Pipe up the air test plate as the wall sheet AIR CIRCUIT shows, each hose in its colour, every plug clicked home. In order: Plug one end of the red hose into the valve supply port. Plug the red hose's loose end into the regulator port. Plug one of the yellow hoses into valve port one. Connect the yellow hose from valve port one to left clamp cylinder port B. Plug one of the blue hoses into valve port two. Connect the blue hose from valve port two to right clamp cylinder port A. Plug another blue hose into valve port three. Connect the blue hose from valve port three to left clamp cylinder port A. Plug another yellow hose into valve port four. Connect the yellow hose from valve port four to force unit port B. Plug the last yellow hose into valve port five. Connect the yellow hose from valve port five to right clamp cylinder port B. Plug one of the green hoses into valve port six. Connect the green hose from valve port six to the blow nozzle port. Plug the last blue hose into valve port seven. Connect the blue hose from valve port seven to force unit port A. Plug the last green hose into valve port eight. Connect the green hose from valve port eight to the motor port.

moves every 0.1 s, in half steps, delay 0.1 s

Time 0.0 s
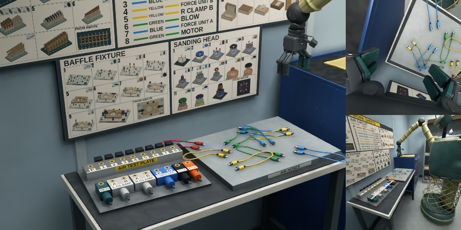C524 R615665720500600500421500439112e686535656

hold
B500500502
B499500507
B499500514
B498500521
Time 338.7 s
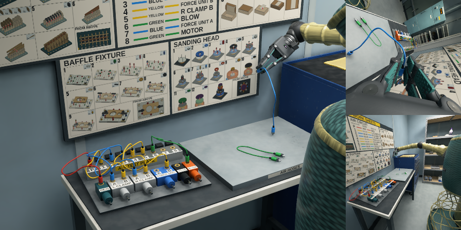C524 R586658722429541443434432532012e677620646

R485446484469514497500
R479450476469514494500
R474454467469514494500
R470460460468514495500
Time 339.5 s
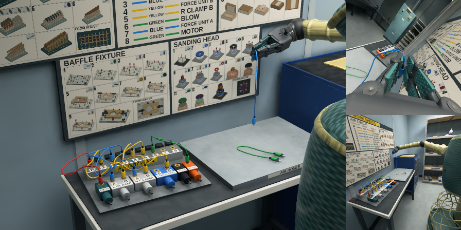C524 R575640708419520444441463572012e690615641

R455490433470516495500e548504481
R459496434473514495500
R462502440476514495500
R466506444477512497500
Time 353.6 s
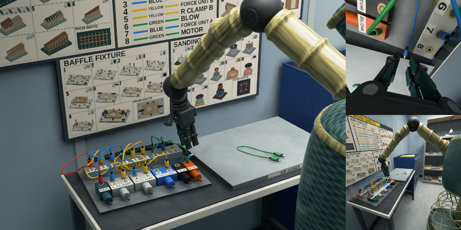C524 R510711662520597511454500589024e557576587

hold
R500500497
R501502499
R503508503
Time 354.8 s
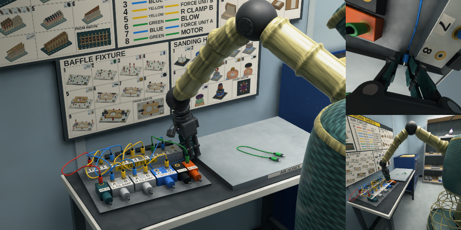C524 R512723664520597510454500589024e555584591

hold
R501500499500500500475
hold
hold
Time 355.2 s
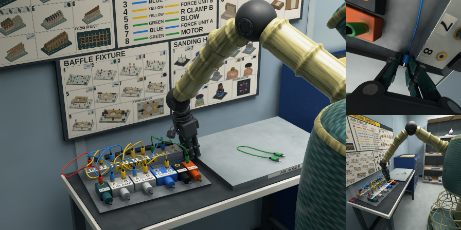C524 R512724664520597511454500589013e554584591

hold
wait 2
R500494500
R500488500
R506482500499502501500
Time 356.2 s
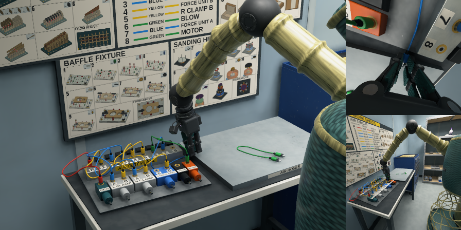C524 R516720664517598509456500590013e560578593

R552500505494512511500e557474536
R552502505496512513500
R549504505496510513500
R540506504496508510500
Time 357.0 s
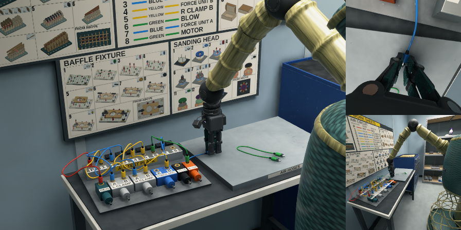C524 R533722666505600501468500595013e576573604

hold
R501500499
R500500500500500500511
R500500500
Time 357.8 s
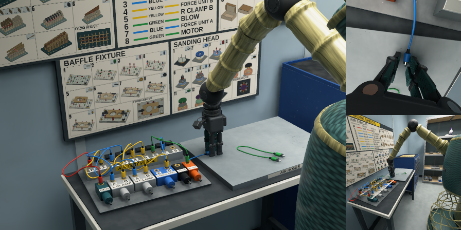C524 R533722666505600501468500595024e576573604

R499488499
R497480497500500500503
R494472497501500499505
R490464496
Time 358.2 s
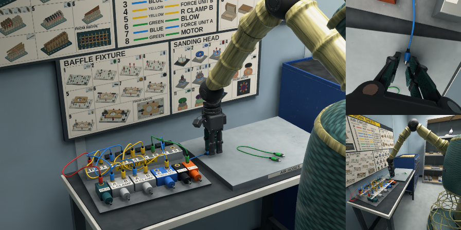C524 R533719666505600502468500595029e576570602

R483462494
R476466492
R473476490500500497500
R472486488
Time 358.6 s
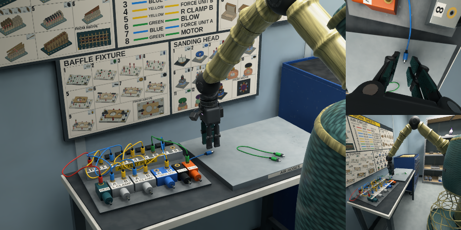C524 R529712665506600502468500595029e575567597

R473492490500500500503e490502493
R480498494500500500500e496502499
R489502497
hold
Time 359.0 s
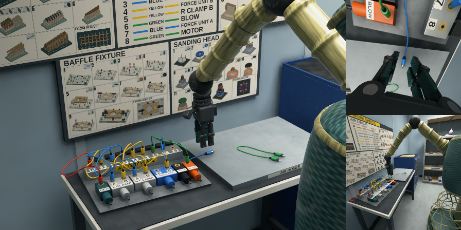C524 R524710663507600502468500595032e573568596

hold
hold
R500510500500492500500
R497520500500484500500
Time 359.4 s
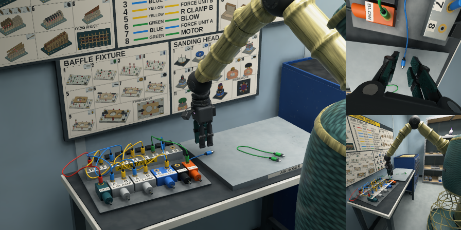C524 R523711663507600502467500594032e573568596

R497532500500480500500
R500540500500480500500
R503542500500486500500
R501538501
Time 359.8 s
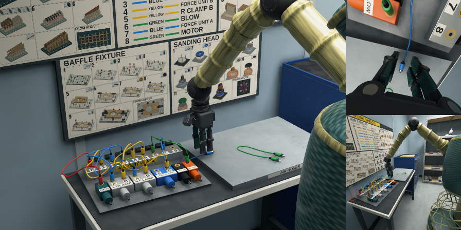C524 R523718663507600503454500589032e572573600

R501528501
R500516500
R501506499
R501506499500500500497
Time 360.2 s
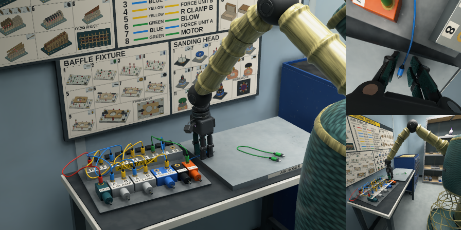C524 R523723663506600503453500588032e571575601

hold
R501506499499502499490
R501506499499502499490
R501506499501500499478
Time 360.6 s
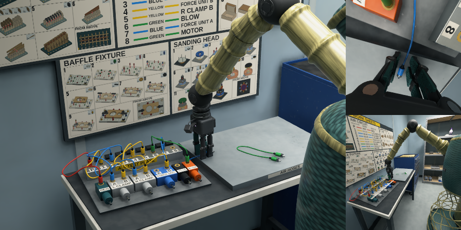C524 R523723663506600503454500589020e571575602

hold
hold
R500506497499500499500
hold
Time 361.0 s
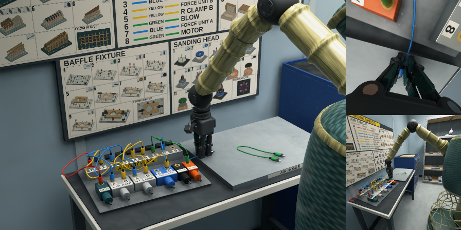C524 R523723663506600504454499589012e571575602

hold
R500500497
R500492497
R500478497500502500500
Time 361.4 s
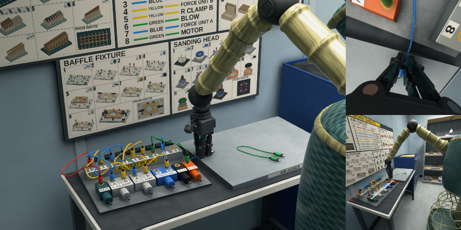C524 R523723663506600503454500589012e571575601

R499462499500504500500
R496450496500508503500e520468489
R493442493500512506500
R492436491500518508500
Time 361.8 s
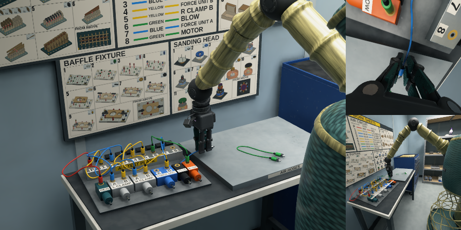C524 R523714662505600503458499591012e575568598

R487432490498524510500
R483434486498528513500
R482438481498530516500
R481446480500530517500
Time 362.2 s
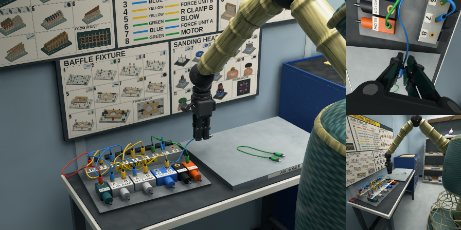C524 R520700660496600503475497597012e580559592

R479452478503528517500
R478460474508524520500
R477466470511522523500
R477472470515520524500
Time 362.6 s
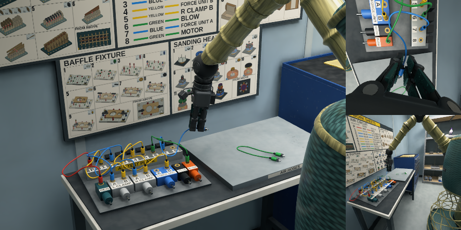C524 R515690654483598508496491600012e584550584

R477478470518518524500
R477482470519518526500
R477482470519518526500
R479482470519516529500
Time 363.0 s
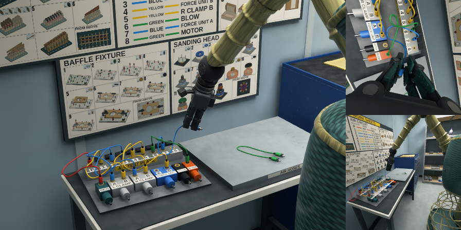C524 R510686648467591525513479597012e586544575

R477484467519516529500
R477488467518516527500
R474492464516516529500e504496496
R472496463516514531500e505504509
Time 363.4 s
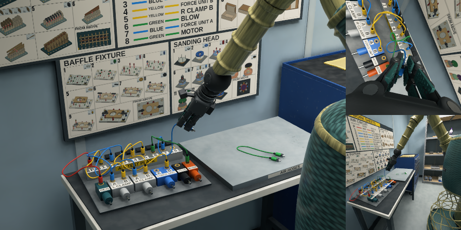C524 R505683641454578541530470591012e588542573

R474500461516514531500e501510518
R475504460515512533500e494516528
R475508457515512533500e485524531
R475512457514510531500e475532532
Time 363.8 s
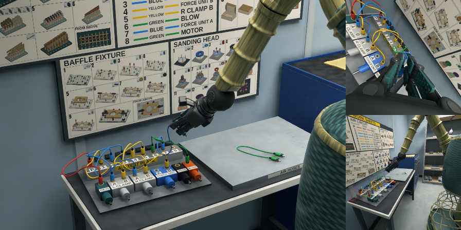C524 R499683632442560555547469583012e586545577

R475514460513510534500e464540532
R475516463513510534500
R477520464511512534500
R477522470511512534500e455566554
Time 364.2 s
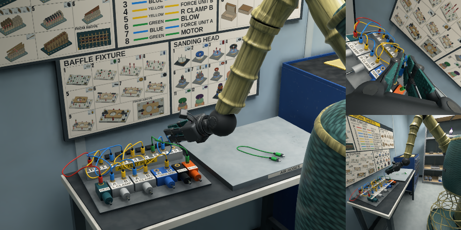C524 R494686624435540565560475576012e577554582

R481528474508512534500e465582576
R483534480506512533500e470594584
R482536484506510533500e472604586
R483542488505510528500e477610583
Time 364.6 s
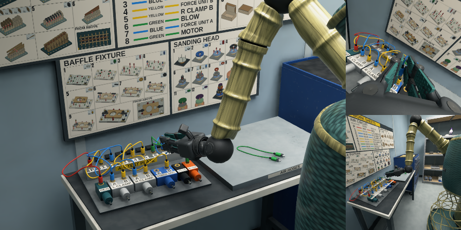C524 R490691618434520573572488569012e571573599

R486548497504508524500e482608573
R487548510501506518500e481590549
R486546517501504513500
R483540522
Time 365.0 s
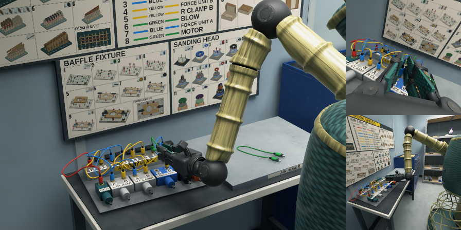C524 R487701619436508577577499564012e566592610

R481534524500500503500
R484522524
R485514520
R488504514
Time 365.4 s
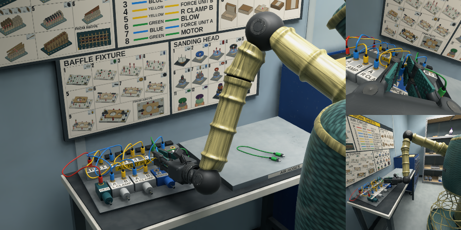C524 R483707624437506577577500563012e565598612

R493502510
hold
hold
hold
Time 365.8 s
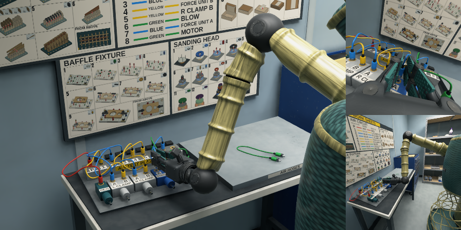C524 R482708625437507577577500564012e565598613

R500504500
R501508501
R501512501
R500512500e505520514
R499512499e511526523
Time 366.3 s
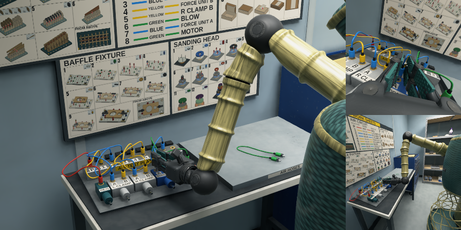C524 R482710626437506577577500564012e565601614

R500514500e511526523
R500516500e505522514
R500520500
R500522500
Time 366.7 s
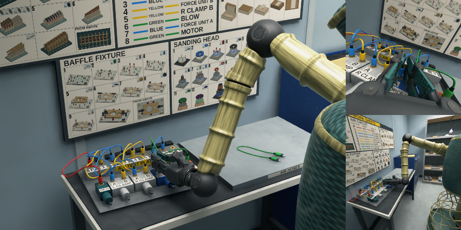C524 R482711626437505577577500563012e566605617

R500524500
R500518500
R500516500
R499508501
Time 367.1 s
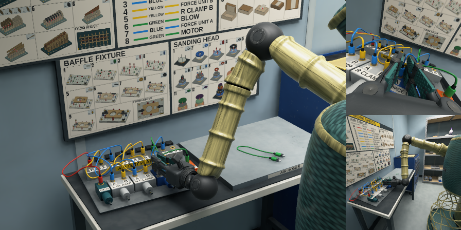C524 R482712626437504577577500564012e566606617

R500500500
R500496500
R500496500
hold
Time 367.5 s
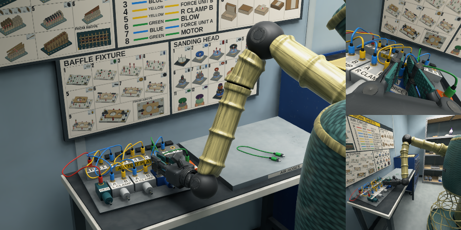C524 R482712626436507577577500564012e567605618

hold
R500498500
R500502500500500500512
hold
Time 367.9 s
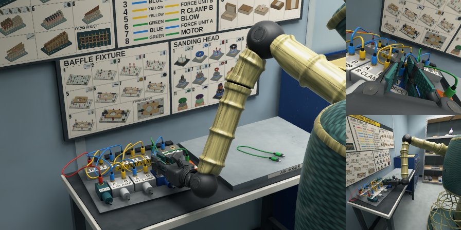C524 R482712626437507577577500564016e567605618

hold
hold
R501500499
R504498493
R509496489
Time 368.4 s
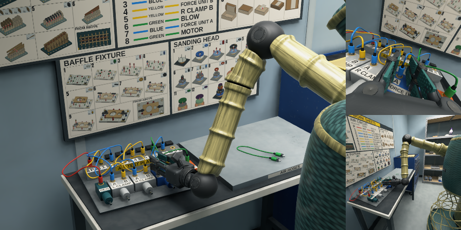C524 R482712626436507577577500564024e567605618

R514488483
R520476478e504476493
R529464475499500499500e514458492
R534452478496498496500
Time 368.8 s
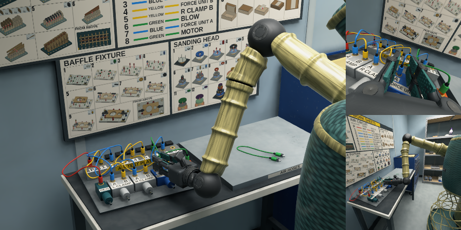C524 R486709622436507577577500564024e569600617

R543446489492496491500
R551446504486494488500
R559450518482490484500e604410513
R567454530478488480500e626402509
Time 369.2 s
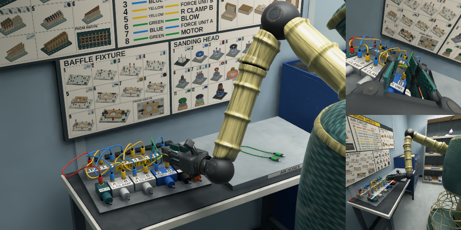C524 R496698620434518573574500567024e586583619

R571460534476488476500
R574466537475488474500
R573472535475488474500e640424490
R576476535475486474500e631428477
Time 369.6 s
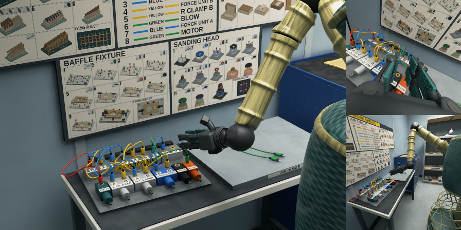C524 R512690628433541562568499573024e616565619

R577484537476486473500
R580494540478488471500
R580502540477490470500
R580506540477490470500e530438435
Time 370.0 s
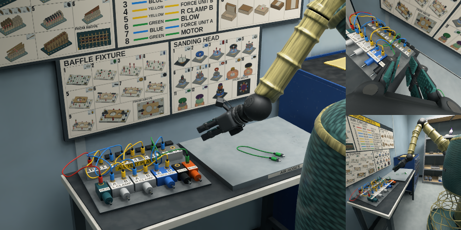C524 R529688636439564547560500580024e637553612

R578508538479492470500e494436425
R581510541479496467500
R583510543479498467500
R581510541479500467500
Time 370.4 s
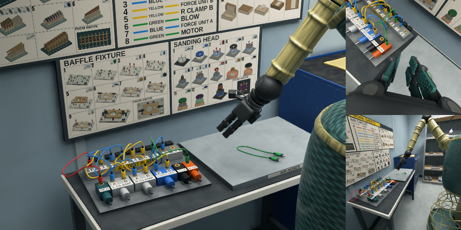C524 R547690644452582532556500583024e633541597

R581512541479500467500
R580516540479500467500
R577522540479502467500e390508467
R577530540479502464500e391524485
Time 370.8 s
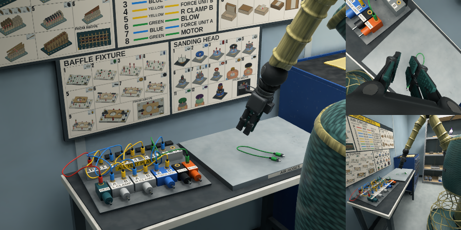C524 R565693652472595517555501583024e614539587

R573538538481500466500e398538504
R567544535481500469500e405548517
R557546531484500471500e420552527
R548548524488500476500e434552530
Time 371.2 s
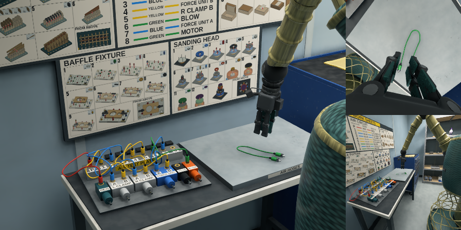C524 R580701660495600502556501583024e597548590

R535544516492500483500
R521536510496500490500
R510524504499500496500
R503516500500500497500
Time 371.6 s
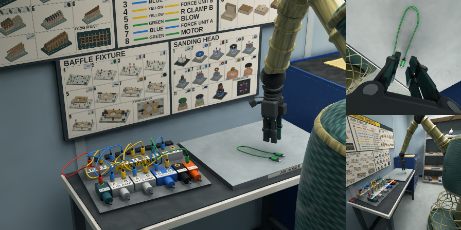C524 R587709663505600496556501583024e590555596

R500508500
hold
hold
hold
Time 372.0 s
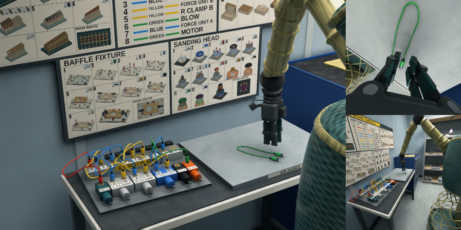C524 R587711663506600496556500583024e589556596

R504508499503498503500
R506518497505498509500
R506532497505498509500
R504542499503498506500
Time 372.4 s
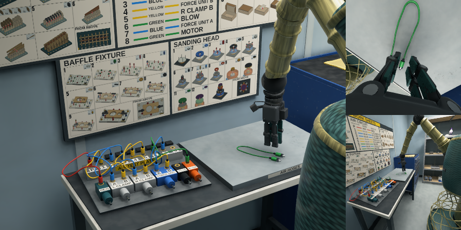C524 R588714663502600499555500584024e594556600

R501546499
R500540500
R500528500
R500514500
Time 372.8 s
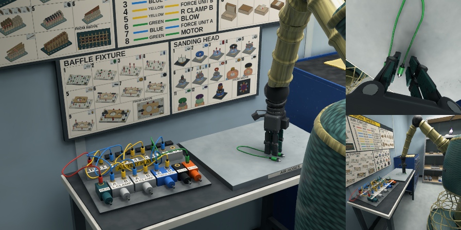C524 R588723663501600499554501584024e594561606

R499506499
hold
R500506500500500500490
R500506500500500500490
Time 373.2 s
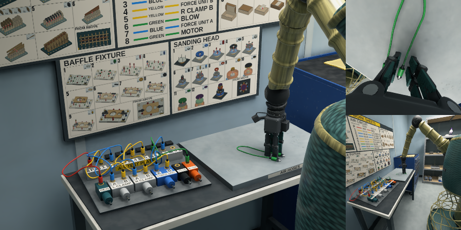C524 R588723663500600500554500584024e595561606

R500506500499500499490
R500506500499500499486
hold
hold
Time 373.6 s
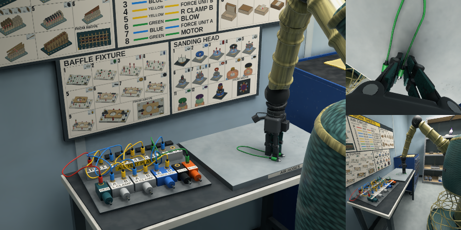C524 R588724663500600500554500584012e595561606

hold
hold
R499502499
R500498497
R501488499
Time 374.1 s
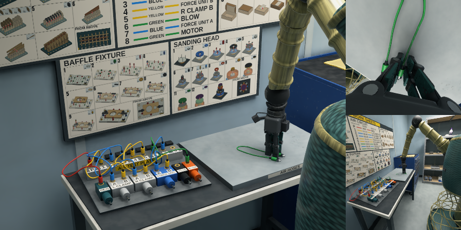C524 R588724663500600500554500584012e594561606

R504476499499498501500
R507466496497496503500
R511458495496494504500
R514448495494494506500e550462485
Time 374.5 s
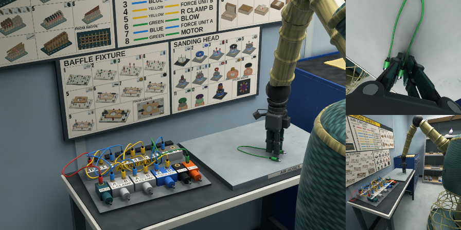C524 R590718662499600498552502585012e599556603

R519440493494492508500e561458483
R521430491493490510500e571454479
R523422489491488511500e583452473
R527416488491486514500e592452472
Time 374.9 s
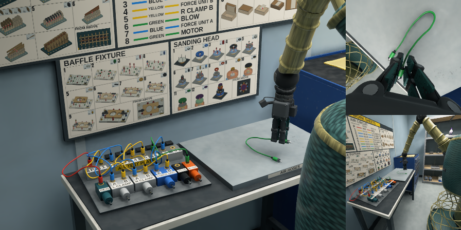C524 R594704661493600494546509588012e614546598

R530410488488484517500e602456471
R531408486487484518500e614462471
R531410486487482521500e618470473
R530412488487480524500e619478477
